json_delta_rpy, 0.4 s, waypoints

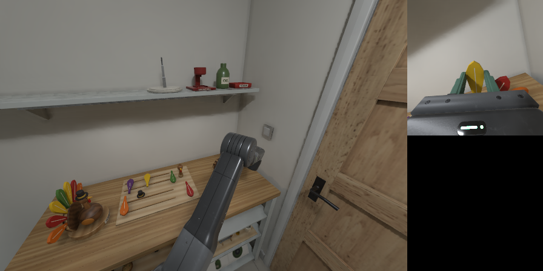R 633 -525 1090, 100 7 -1, 7 -93 -35, 41. Base. Camera -83 -38 1569, 84 -34 -42, -37 -93 0

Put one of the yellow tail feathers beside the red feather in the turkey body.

{"arm": {"position": {"x": -1.1, "y": 2.6, "z": -8.0}, "rotation": {"roll": 0.1, "pitch": 0.1, "yaw": 0.2}, "grip": 0.33}, "base": {"forward": 0.2, "left": 0.2, "turn_left": 0.0}}
